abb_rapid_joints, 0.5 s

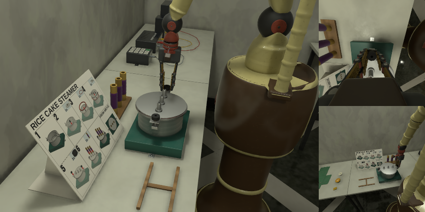R joints -11 4 45 111 0 20 90, 420 74 170, 0 0 -100, -98 -20 0, 28. Torso joints 335. Base. Camera 141 1211 760, 22 -83 -51, -95 -30 6
MoveAbsJ [-10.8,4.4,44.6,111.2,-0.2,19.6,89.7], vmax, fine, tool0;
g_MoveTo 28.1;
Set_torso [334.7];
Set_base [0.0,0.0,0.0];

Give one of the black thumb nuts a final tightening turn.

MoveAbsJ [-10.8,4.4,44.5,111.2,-0.3,19.8,89.8], vmax, fine, tool0;
g_MoveTo 44.5;
